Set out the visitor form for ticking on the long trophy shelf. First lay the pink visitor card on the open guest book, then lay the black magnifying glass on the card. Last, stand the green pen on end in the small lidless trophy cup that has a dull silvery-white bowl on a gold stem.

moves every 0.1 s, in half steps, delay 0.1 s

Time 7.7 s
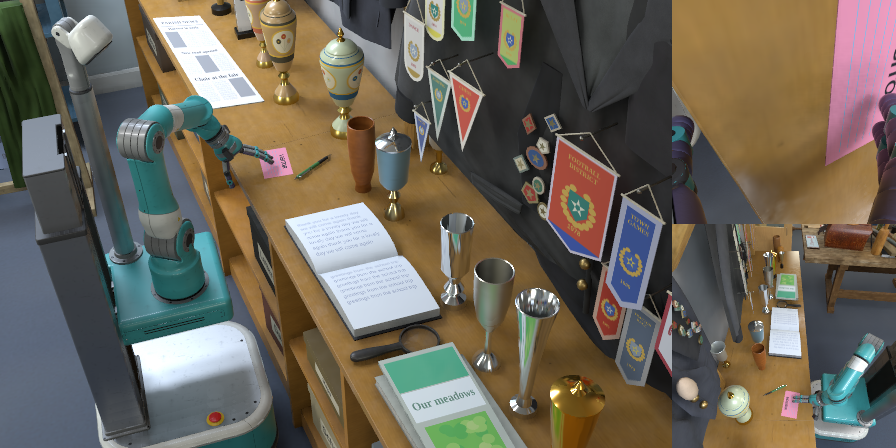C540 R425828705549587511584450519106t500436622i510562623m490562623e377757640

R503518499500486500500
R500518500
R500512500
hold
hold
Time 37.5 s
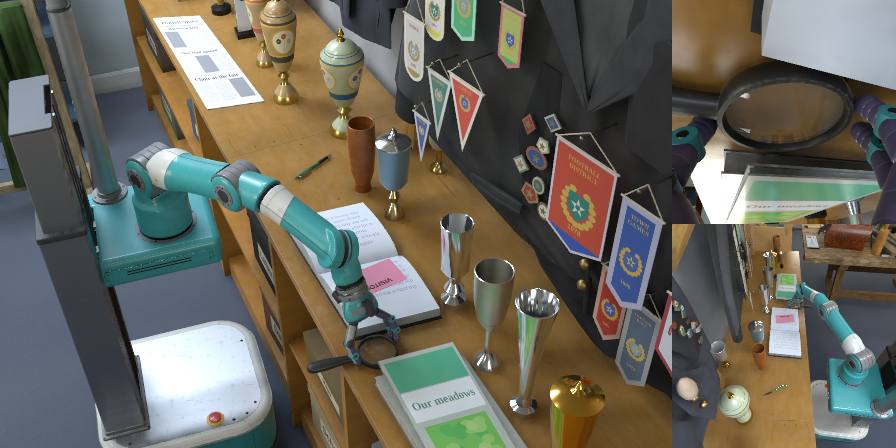C540 R501822542529591471577495564082t500451622i510547623m490547623e434761600

Rt500503500i500495500m500496500
Rt500498500i500501500m500496500
Ri500501500m500495500
Rm500495500
Rm500495500
Rm500495500
Rm500495500
Rm500495500
Rm500495500
Rt500502500m500499500
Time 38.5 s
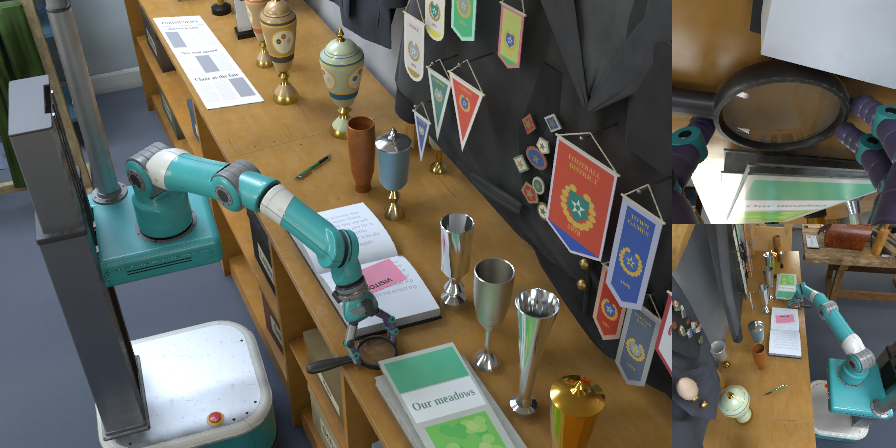C540 R501822542529591472577495564078t500450622i510546623m490538623e434761600

Rt500511501i500494501m500494500
Rt500519500i500488500m500489499
Rt500523499i500484500m500483498
Rm500482498
R500492500t500522499i500485500m500480498
R500478500
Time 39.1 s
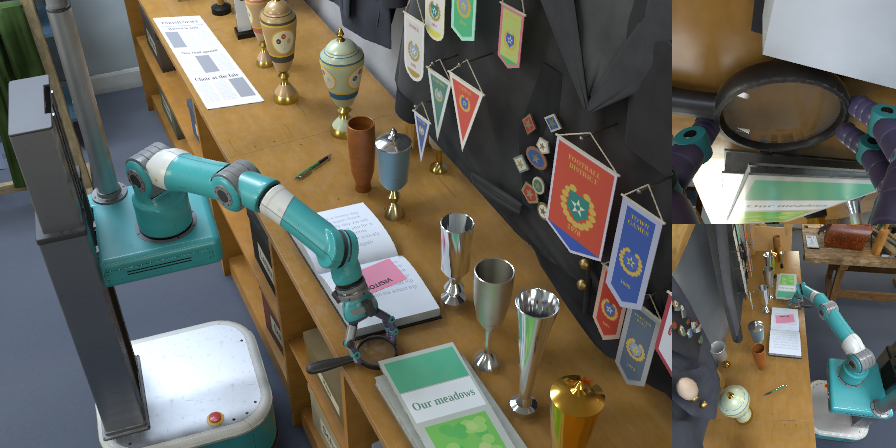C540 R501822542529591472577495564074t500453622i510544623m490539623e434761600

R502456501
R505436504
R511428524500496500500
R521430554499492502500
R522444577501490503500
